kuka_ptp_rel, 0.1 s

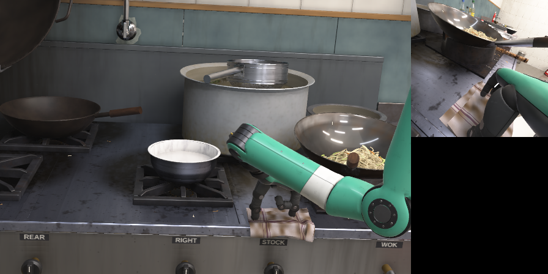R joints 1 3 99 -41 -107 116, 513 -158 821, 22 -15 -96, -53 -85 1, 55, tips 21 6 153, 21 109 155, 9 55 93. Camera -270 1067 1442, 62 -73 -29, -75 -66 6

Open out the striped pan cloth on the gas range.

PTP_REL {A1 -0.30, A2 0.39, A3 -0.50, A4 0.05, A5 -0.56, A6 1.10}
GRIP(54.7)
